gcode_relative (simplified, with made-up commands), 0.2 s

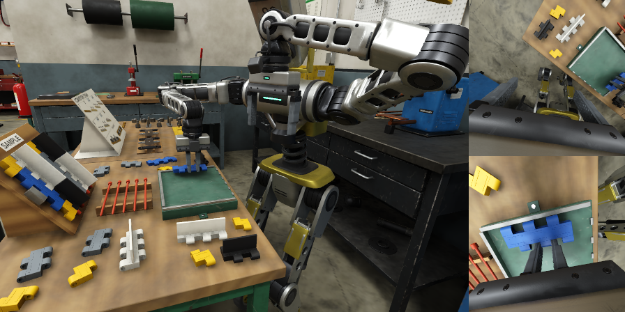R 305 -179 57, 0 0 -100, -91 41 -1, 19. L 304 156 277, 0 0 -100, 0 -100 0, 110. Base. Camera 773 540 412, -64 -69 -34, -74 67 2

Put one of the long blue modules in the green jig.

T1 G91 G1 X1.5 Y1.4 Z-1.7 A0.0 B0.0 C0.0 S0.0
